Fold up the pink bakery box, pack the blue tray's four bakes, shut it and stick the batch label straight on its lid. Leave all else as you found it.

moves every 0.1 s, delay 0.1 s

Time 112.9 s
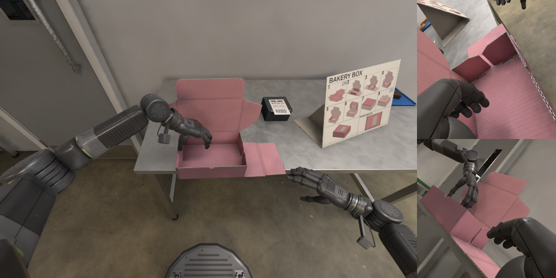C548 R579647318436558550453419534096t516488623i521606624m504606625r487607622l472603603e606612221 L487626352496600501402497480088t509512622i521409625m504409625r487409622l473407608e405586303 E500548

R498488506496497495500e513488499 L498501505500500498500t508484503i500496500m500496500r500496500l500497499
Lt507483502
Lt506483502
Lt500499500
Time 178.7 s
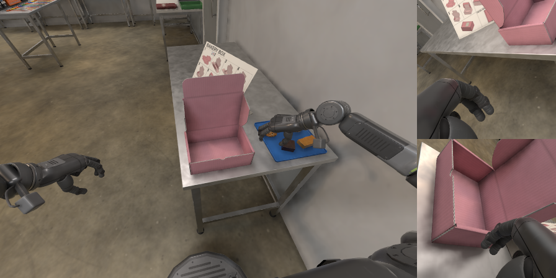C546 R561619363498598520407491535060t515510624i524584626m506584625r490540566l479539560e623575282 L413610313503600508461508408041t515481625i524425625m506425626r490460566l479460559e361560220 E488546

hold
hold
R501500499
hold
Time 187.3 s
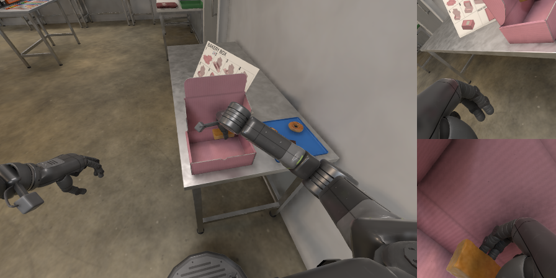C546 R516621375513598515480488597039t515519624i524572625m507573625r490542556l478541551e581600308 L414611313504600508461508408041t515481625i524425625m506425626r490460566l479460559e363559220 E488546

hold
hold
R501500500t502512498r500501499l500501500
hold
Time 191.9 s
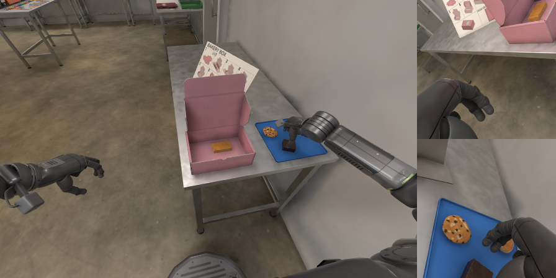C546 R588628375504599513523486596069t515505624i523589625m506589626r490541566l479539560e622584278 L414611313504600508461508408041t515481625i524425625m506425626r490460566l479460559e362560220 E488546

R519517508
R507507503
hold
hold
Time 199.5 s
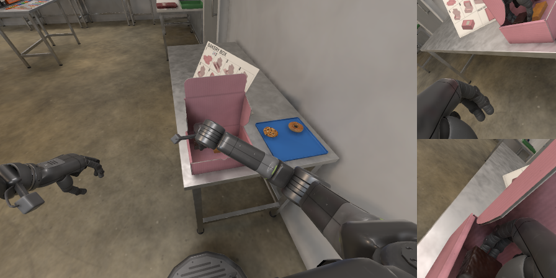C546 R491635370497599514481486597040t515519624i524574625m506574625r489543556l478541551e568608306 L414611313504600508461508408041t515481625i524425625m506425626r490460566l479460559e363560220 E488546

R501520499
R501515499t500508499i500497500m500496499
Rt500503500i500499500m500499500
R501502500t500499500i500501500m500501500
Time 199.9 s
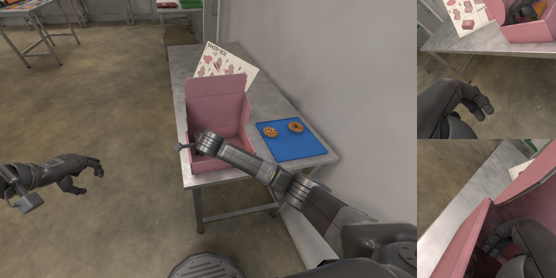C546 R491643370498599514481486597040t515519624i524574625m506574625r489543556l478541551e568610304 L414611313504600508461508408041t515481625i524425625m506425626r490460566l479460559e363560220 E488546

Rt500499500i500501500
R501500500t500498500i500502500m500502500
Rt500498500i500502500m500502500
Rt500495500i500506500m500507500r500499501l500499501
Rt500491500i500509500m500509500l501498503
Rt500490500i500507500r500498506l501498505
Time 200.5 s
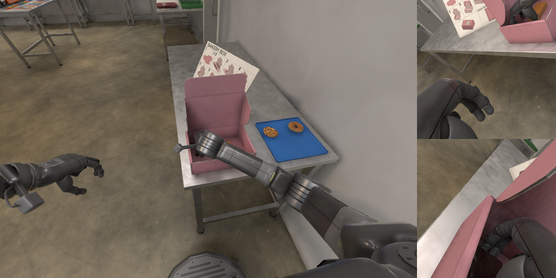C546 R491643370497599514481486597048t515515624i524578625m506578626r489543556l478541551e568610304 L414611313504600508461508408041t515481625i524425625m506425626r490460566l479460559e363560220 E488546

Rt500491500r500499504
Rt500492500r500498507
Rr500499505l500500502
hold
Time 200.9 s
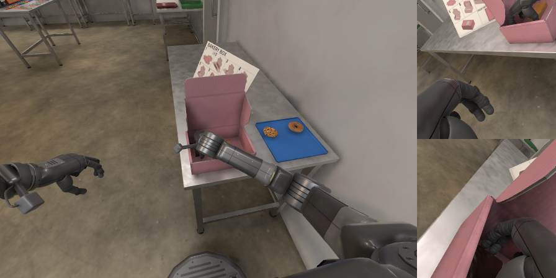C546 R491643370497599514481486597063t515507624i524585625m506584626r490540563l479539556e568610304 L414611313504600508461508408041t515481625i524425625m506425626r490460566l479460559e363560220 E488546

Rr500500502l500500502
Rt500497499m500502499
Rt500498499l501500502
hold
Rt500499500m500503500
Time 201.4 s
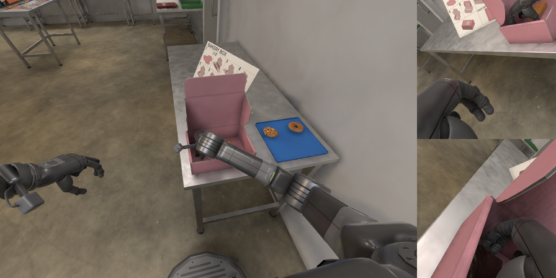C546 R491643370497599513481486597064t515506624i524585625m506584625r490540566l478539558e568610304 L414611313504600508461508408041t515481625i524425625m506425626r490460566l479460559e363560220 E488546

R501488499t501493500i500507500m500509500
R502468496t501486500i500512500m501517500
R505449492t500489500i500512500m501518499
R510441486t500496500m500512499e507484513
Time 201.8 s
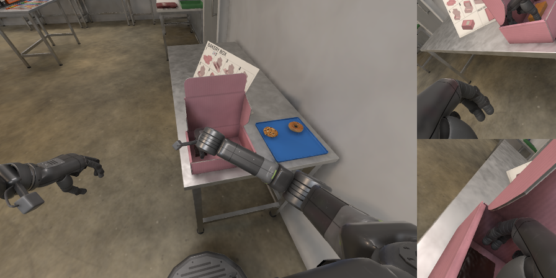C546 R492635369497599514481486597084t516496624i524594625m507596625r490540566l479539559e568609304 L414611313504600508461508408041t515481625i524425625m506425626r490460566l479460559e363560220 E488546

R524449483499501500500m500504500e518485509
R544466483498502499500m499496501e535488499
R561483484m500494501
R571492485498502499500
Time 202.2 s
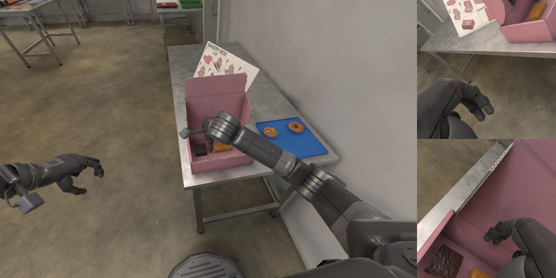C546 R503619363498599513483487598090t515495624i524598625m506602625r490540566l479539559e576604307 L414611313504600508461508408041t515481625i524425625m506425626r490460566l479460559e363560220 E488546

R574495485498502499500m500498500
R574496486497503499500
R571497493
R568499506498502499500e552468470
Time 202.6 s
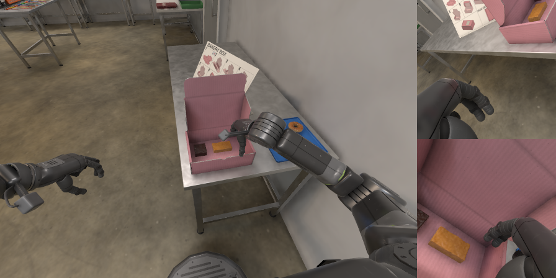C546 R534617357499599510486490598088t515495624i524598625m506599625r490540566l479539559e605597293 L414611313504600508461509408041t515481625i524425625m506425626r490460566l479460559e363559220 E488546

R564502521498502498500e540468478
R561504536498503498500
R557506545498503499500
R557507548498503499500
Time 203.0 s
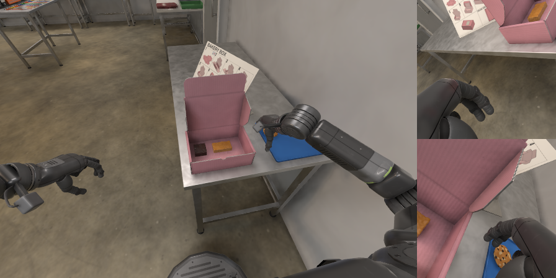C546 R556618366502600508488492599088t515495624i524598625m506599625r490540566l479539559e615588287 L414610313504600508461509408041t515481625i524425625m506425626r490460566l479460559e363559220 E488546

R557507548498503499500
R558508548499503499500
R558508547499503499500
R558510545499502498500
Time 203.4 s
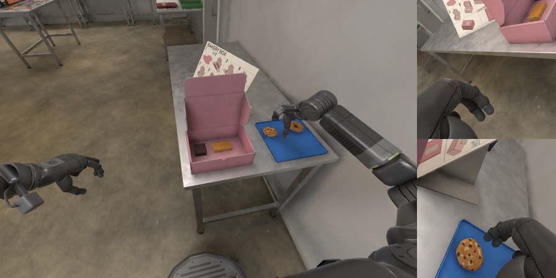C546 R578621385502600505492495600088t515495624i524598625m506599625r490540566l479539559e616584289 L414610313504600508461508408041t515481625i524425625m506425626r490460566l479460559e363559220 E488546

R558510543499502498500
R557512542499502498500
R551515538499503499500
R541522531
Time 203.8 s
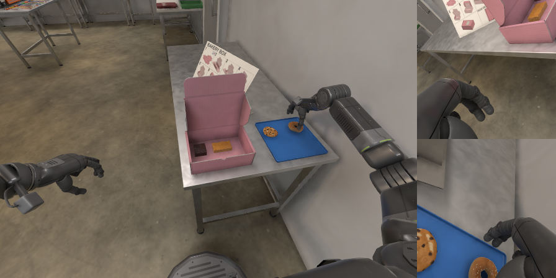C546 R604626403504600502495498600088t515495624i524598625m506599625r490540566l479539559e607583301 L414610313503600508461508408041t515481625i524425625m506425626r490460566l479460559e362559220 E488546

R527523520500501499500
R513514510
hold
R498499500
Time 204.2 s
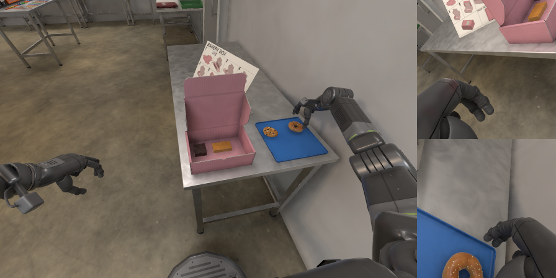C546 R611632409504600502496498600088t515495624i524598625m506599625r490540566l479539559e601582307 L414611313503600508461508408041t515481625i524425625m506425626r490460566l479460559e363559219 E488546

R498499499500500499500
hold
R499500499
R500508499
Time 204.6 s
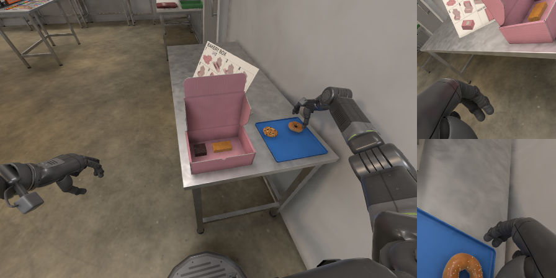C546 R611632409505600502496498600088t515495624i524598625m506599625r490540566l479539559e601582307 L414611313504600508461508408041t515481625i524425625m506425626r490460566l479460559e363559220 E488546

R500516498
R500520498
R500519499
R500517500
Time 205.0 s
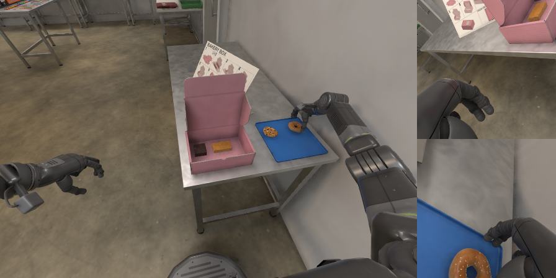C546 R611639408505600502496498600088t515495624i524598625m506599625r490540566l479539559e599584307 L414611313504600508461508408041t515481625i524425625m506425626r490460566l479460559e363559220 E488546

R499516500
R500510499
hold
hold
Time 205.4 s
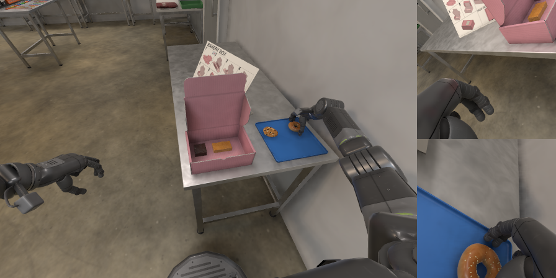C546 R611644408505600502496498600088t515495624i524598625m506599625r490540566l479539559e598586308 L414611313504600508461508408041t515481625i524425625m506425626r490460566l479460559e363559220 E488546

Rt500504500i500497500m500498500
Rt500507500i500495500m500495500
Ri500495500m500495500
Rt499507500i500495500m500495500
Rt499507500i500495500m500495500
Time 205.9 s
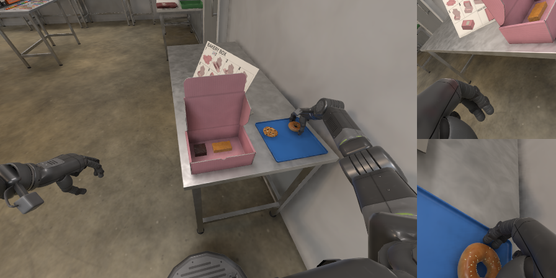C546 R611644408505600502496498600077t516502624i524593625m506594625r490540566l479539559e598586308 L414611313504600508461508408041t515481625i524425625m506425626r490460566l479460559e363559220 E488546

Rt500507500i500495500m500495500
Rt500506500i500495500m500495500
Rt500505500i500495500m500495500
Rt500500501i499500500m500495500
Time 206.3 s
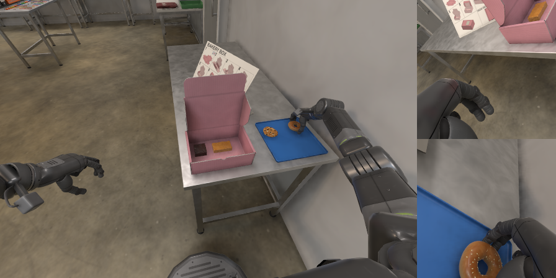C546 R611644408505600502496498600065t515508624i524588625m506588625r490540566l479539559e598586308 L414611313504600508461508408041t515481625i524425625m506425626r490460566l479460559e363559220 E488546

Rt500503500i500499500m500499500
Rt501508500i500497500m500499500r500500499l500500499
Rt501514499i500494500m500497499r500500497l500500497
Rm500495499l501500497
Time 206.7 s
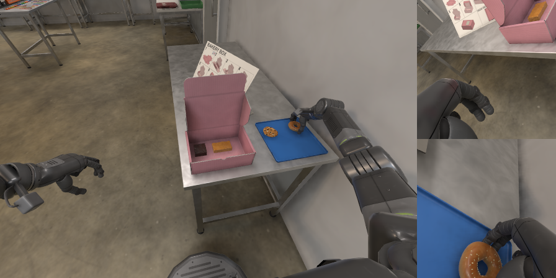C546 R611644408505600502496498600064t515509624i524587625m506587625r490540565l479539559e598586308 L414611313504600508461508408041t515481625i524425625m506425626r490460566l479460559e363559220 E488546

Rt500512499i499493500m500494499r500500497
Rt500512499i499492500m500493499r500500497l501501498
Rm500494500l500500498
Rr500500497l500500498
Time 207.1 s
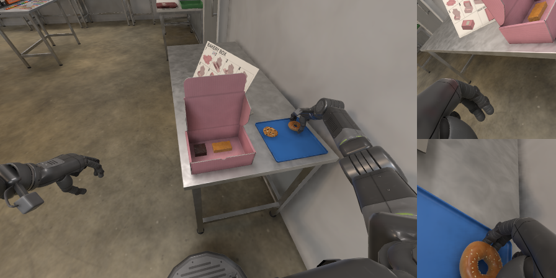C546 R611644408505600502496498600061t515511624i524587625m506586625r490540562l479539556e598586308 L414611313504600508461508408041t515481625i524425625m506425626r490460566l479460559e363559220 E488546

Rr500501497l500500498
hold
Rr500501497l500501498
R499498499
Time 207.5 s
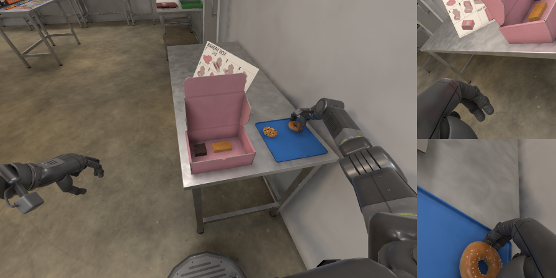C546 R611644408505600502496498600060t515511624i524586625m506586625r490541559l479540553e598586308 L414611313504600508461508408041t515481625i524425625m506425626r490460566l479460559e363559220 E488546

R498498499
Rt501512499r500501499l500501499
hold
hold
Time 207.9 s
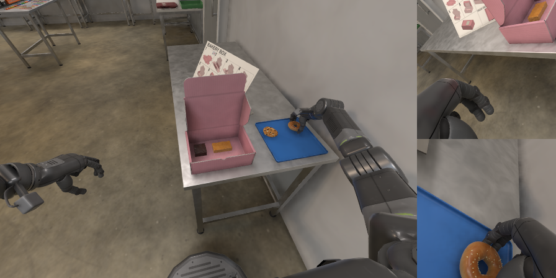C546 R611644408505600502496498600060t515511624i524586625m506586625r490542557l478541551e598586307 L414611313504600508461508408041t515481625i524425625m506425626r490460566l479460559e363559220 E488546

R500490500r500501499
R500480500
R498468498500499500500
R494463493500497500500
R481465482500492500500e525495480
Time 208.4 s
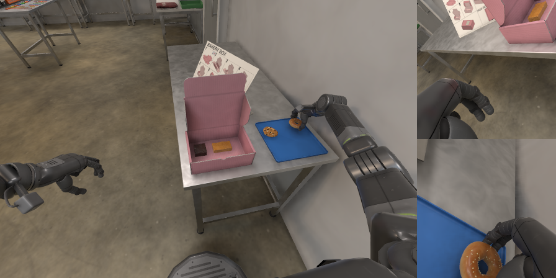C546 R610635408505600502495498600060t515511624i524586625m506586625r490542556l478541551e602584305 L414611313504600508461508408041t515481625i524425625m506425626r490460566l479460559e363559220 E488546

R468471470500487500500e530497472
R457478460500482500500
R452481456500479501500
R450483454499478501500
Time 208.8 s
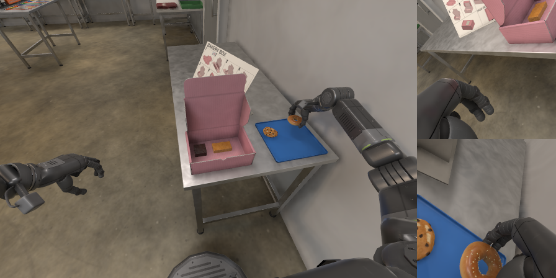C546 R597625396505600504477498597060t515511624i524586625m506586625r490542556l478541551e613583293 L414611313504600508461508408041t515481625i524425625m506425626r490460566l479460559e362560220 E488546

R450484453499478501500
R450486454499478501500
R449488455499478501500
R448491456499479501500
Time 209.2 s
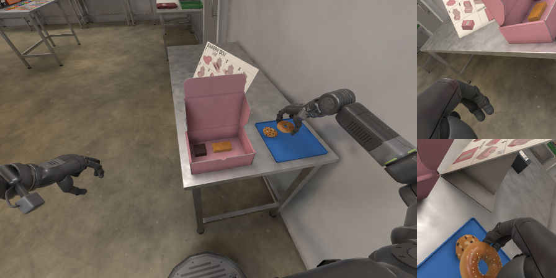C546 R580620381504600505453498588060t515511624i524586625m506586625r490542556l478541551e619581286 L414611313504600508461508408041t515481625i524425625m506425626r490460566l479460559e362560220 E488546

R446494458499479500500
R444496462499478500500
R441497466499478501500
R438498475499478501500
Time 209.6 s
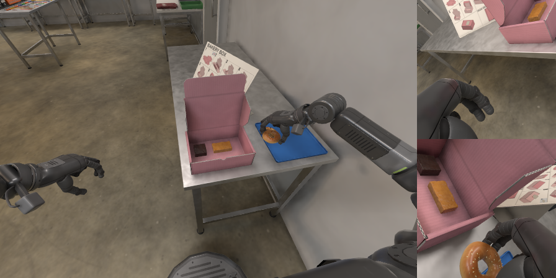C546 R560617365504600505430499571060t515511624i524586625m506586625r490542556l478541551e621580284 L414611313504600508461508408041t515481625i524425625m506425626r490460566l479460559e363560220 E488546

R436498484500479501500
R433498492500479501500
R432499497500479501500
R432499500500479500500
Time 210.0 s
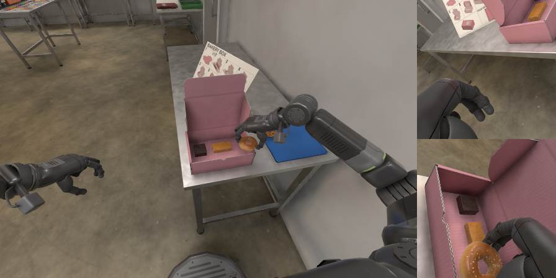C546 R531617357501600505411498545060t515511624i524586625m506586625r490542556l478541551e606590297 L414611313503600508461508408041t515481625i524425625m506425626r490460566l479460559e363560220 E488546

R434501500500479500500
R442507499500482500500
R456513499500486501500t502511499r499501500
R475511499500492501500
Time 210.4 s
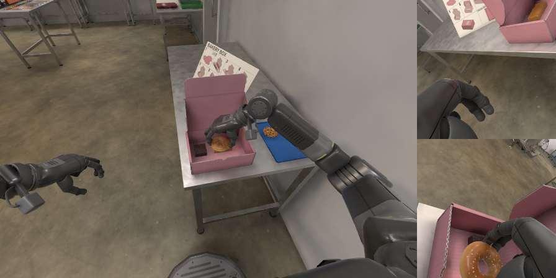C546 R507619356500600505402499520060t515511624i524586625m506586625r490542556l478541551e589595308 L414611313504600508461508408041t515481625i524425625m506425626r490460566l479460559e363560220 E488546

R491504499
hold
hold
hold
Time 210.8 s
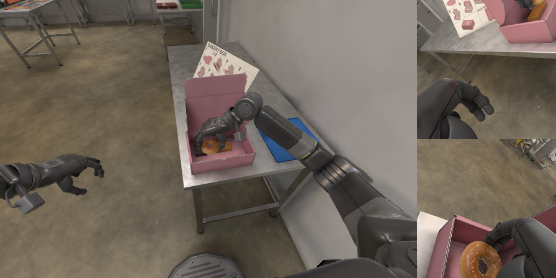C546 R503621356499600505401498515060t516511624i524586625m506586625r490543556l478541551e586596309 L414611313504600508461508408041t515481625i524425625m506425626r490460566l479460559e363560220 E488546

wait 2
R502500500
hold
Rt500511499
R501499500
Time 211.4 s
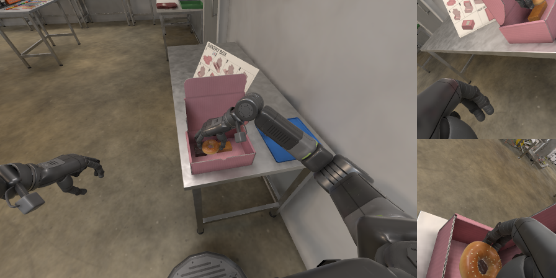C546 R503621356499600505401498516060t516511624i524586625m506586625r490543556l478541551e587596309 L414611313504600508461508408041t515481625i524425625m506425626r490460566l479460559e363560220 E488546

hold
hold
R501513501
R500528501
R500539500
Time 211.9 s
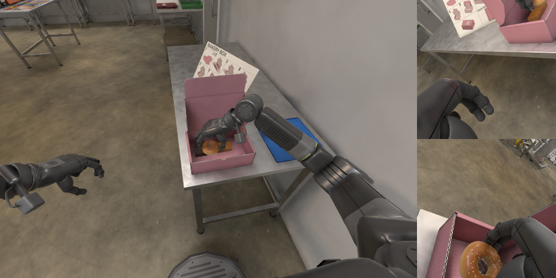C546 R503626357499600505401498516060t515511624i524586625m506586625r490543556l478541551e587597307 L414611313504600508461508408041t515481625i524425625m506425626r490460566l479460559e363560220 E488546

R501539500
R502535500
R501529499
R500522499
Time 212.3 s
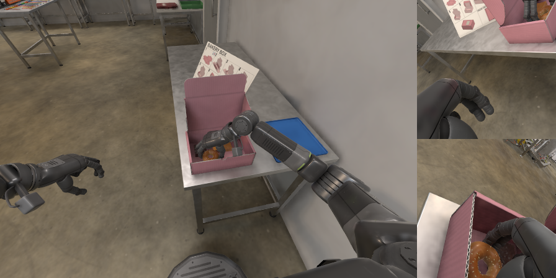C546 R503640357499600505401498516060t515511624i524586625m506586625r490543556l478541551e586602304 L414611313504600508461508408041t515481625i524425625m506425626r490460566l479460559e363560220 E488546

R500515499t500509500i500495500m500496500
R501508500t500503500i500498500m500499500
R501502500t500499500i500501500m500501500
Rt500499500i500502500
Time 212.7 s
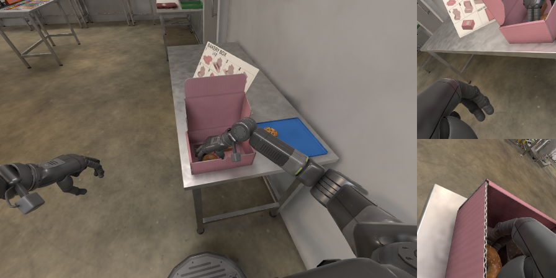C546 R503644357499600505401498516061t515510624i524586625m506586625r490543556l478541551e585604303 L414611313504600508461508408041t515481625i524425625m506425626r490460566l479460559e363560220 E488546

Rt500498500i500502500m500502500
Rt500498500i500502500m500502500
Rt500493500i500505500m500506500r500499501l500499501
Rt500488500i500508500m500508500r500500503l500499504
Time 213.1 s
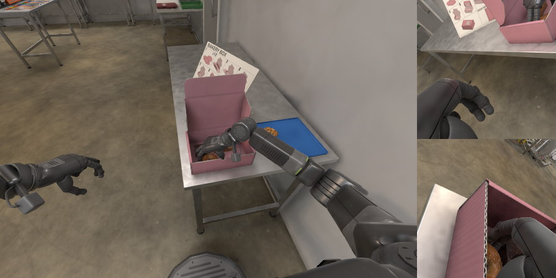C546 R503644357499600505401498516066t515508624i524590625m506589625r490543556l478541551e585604303 L414611313504600508461508408041t515481625i524425625m506425626r490460566l479460559e363560220 E488546

Rt500487500i500506500m500506500r500499504l500499503
Ri500501500m500502500r501497505l501499506
Rt500499500i500499500r500498506l501499504
Rt500503500m500499500l501499504
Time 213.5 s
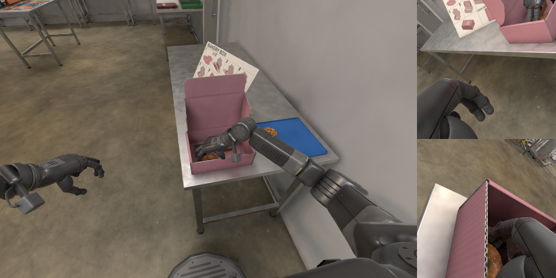C546 R503645357499600505401498516086t515495624i524595625m506596625r490540561l478540556e585604303 L414611313504600508461508408041t515481625i524425625m506425626r490460566l479460559e363560220 E488546

Rr500501503
Rt500502500r500500502
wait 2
R501480499t500497500i500504500m500504500
R501460499
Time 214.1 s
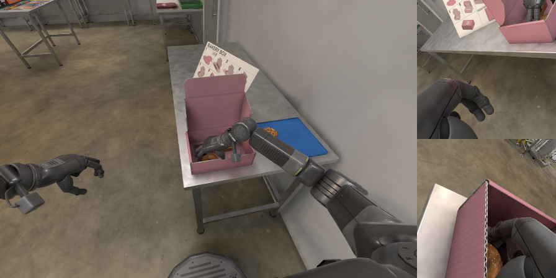C546 R503645357499600505401498516081t515498624i524595625m506595625r490540566l479539559e585604303 L414611313504600508461508408041t515481625i524425625m506425626r490460566l479460559e363560220 E488546

R502442500
R507441500
R524451500500504500500
R543467498499507500500
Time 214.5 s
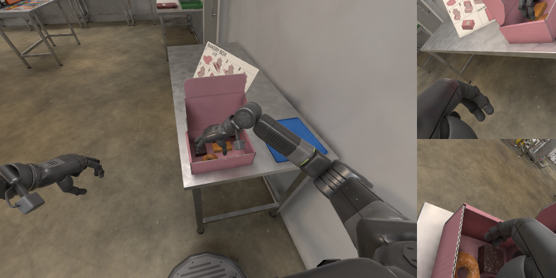C546 R504626357499600506401498516088t515495624i524599625m506599625r490540566l479539559e587598307 L414611313504600508461508408041t515481625i524425625m506425626r490460566l479460559e363560220 E488546

R560483497498510500500
R567490498498511500500e550481472
R571495501498512500500
R570496506499512500500
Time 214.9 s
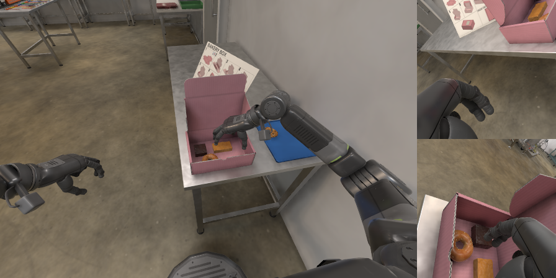C546 R527617356500600504404498529088t515495624i524599625m506599625r490540566l479539559e608589297 L414611313504600508461508408041t515481625i524425625m506425626r490460566l479460559e363560220 E488546

R568499513499512500500
R564502521499512500500
R556507533498512500500
R548510544498512500500
